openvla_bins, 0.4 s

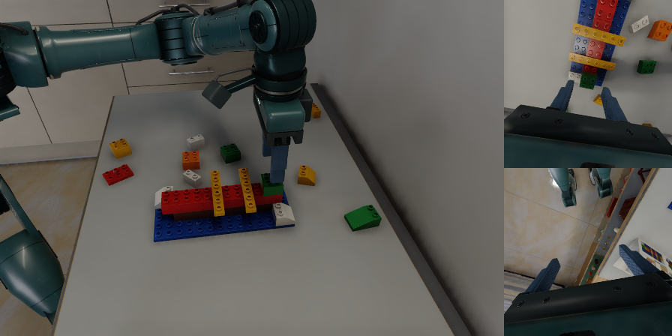R -393 61 190, -2 75 66, 73 -44 52, 110. L 32 -10 545, -1 75 66, -16 -65 74, 51. Base. Camera 463, 2 -75 -66

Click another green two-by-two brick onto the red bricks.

128 128 128 128 128 128 255 122 121 137 128 124 124 131 128 128 128
